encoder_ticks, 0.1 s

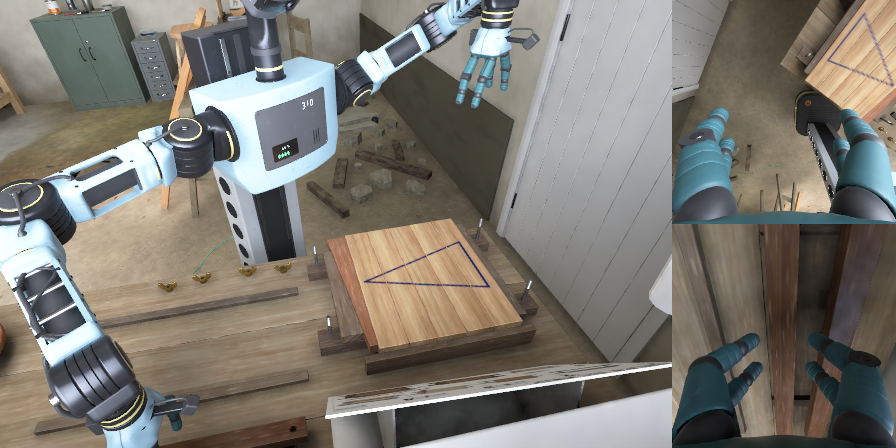R joints 66 92 -79 92 91 -77 35, 387 -539 66, -1 0 -100, 82 -57 -1, 49, tips 18 -33 131, 19 33 131, -19 33 131, -19 -33 131. L joints 142 68 -109 102 -64 115 -53, 389 336 372, 0 0 -100, 0 -100 0, 112, tips 19 66 131, 19 -66 131, -19 -66 131, -19 66 131. Torso joints 579. Base. Camera 767 -482 676, -58 52 -62, 70 71 -6
2804,3093,1147,3091,3078,1167,2441,49,18,-33,131,19,33,131,-19,33,131,-19,-33,131,3666,2818,811,3210,1320,3356,1446,112,19,66,131,19,-66,131,-19,-66,131,-19,66,131,579,0,0,2048

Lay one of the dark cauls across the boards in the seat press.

2778,3079,1127,3079,3074,1216,2441,50,18,-33,131,19,33,131,-19,33,131,-19,-33,131,3667,2819,811,3210,1320,3356,1446,112,19,66,131,19,-66,131,-19,-66,131,-19,66,131,579,0,0,2048
